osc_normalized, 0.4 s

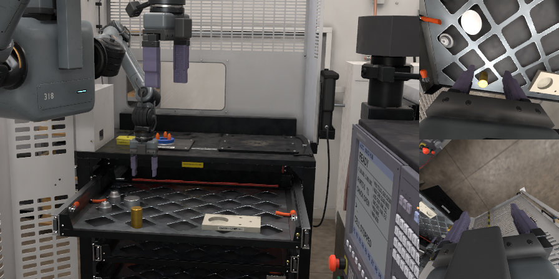R 579 -276 1628, 0 0 -100, 0 -100 0, 94. L 52 443 1201, 0 0 -100, 93 36 0, 64. Base. Camera 1120 -1177 1726, -44 88 -20, 89 45 2

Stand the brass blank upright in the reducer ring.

[0.000, 0.000, 0.000, 0.000, 0.000, 0.000, -1.00, 0.158, -0.473, -0.200, 0.000, 0.000, 0.000, -0.35, 0.000, 0.000, 0.000]
